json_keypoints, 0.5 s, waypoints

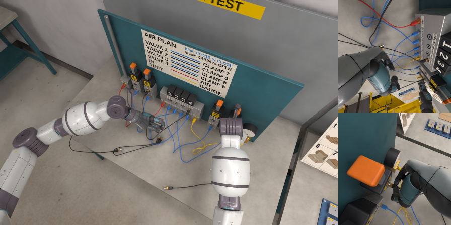R 967 -314 929, 27 47 -84, 7 -88 -47, 0, tips 22 45 133, 27 70 136, 9 56 79. L 830 -30 976, 21 -98 -4, 0 -4 100, 8, tips 24 -38 133, 26 -79 135, 9 -54 93. Base. Camera 467 -288 1949, 40 25 -88, 48 -87 -3
{"right": {"points": [934.4, -371.1, 1029.6, 966.2, -305.7, 933.7, 967.7, -323.2, 924.3], "thumb": [21.8, 44.6, 132.9], "index": [27.0, 70.4, 135.7], "middle": [9.0, 56.2, 78.8]}, "left": {"points": [804.6, 87.7, 981.0, 829.6, -30.2, 990.4, 829.6, -29.0, 962.1], "thumb": [24.3, -37.6, 133.4], "index": [26.1, -78.7, 135.3], "middle": [8.9, -53.9, 92.6]}, "base": [0.0, 0.0, 0.000]}

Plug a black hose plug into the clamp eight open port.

{"right": {"points": [947.3, -370.4, 1030.0, 979.2, -304.8, 934.2, 980.7, -322.4, 924.8], "thumb": [26.9, 64.3, 122.1], "index": [31.7, 49.4, 121.5], "middle": [8.5, 56.0, 78.9]}, "left": {"points": [806.1, 87.9, 979.6, 831.1, -29.9, 989.0, 831.1, -28.8, 960.6], "thumb": [24.5, -37.6, 133.4], "index": [26.0, -78.3, 135.3], "middle": [8.8, -54.0, 92.2]}, "base": [-0.2, 0.0, 0.000]}
